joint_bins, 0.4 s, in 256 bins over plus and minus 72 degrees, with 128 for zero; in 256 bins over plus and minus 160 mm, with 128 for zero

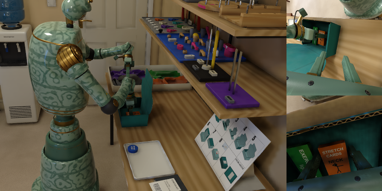R joints 41 8 -66 89 68 -116 104, 408 -7 758, 9 -1 -100, 3 100 0, 69. L joints 29 44 -19 104 125 -113 61, 425 226 916, -7 -64 -77, 9 76 -64, 40. Torso joints 332. Base. Camera 117 -1636 1689, 20 88 -43, 98 -20 4

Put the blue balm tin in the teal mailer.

129 128 129 131 131 124 131 168 128 128 128 128 128 128 128 92 128 128 128 128
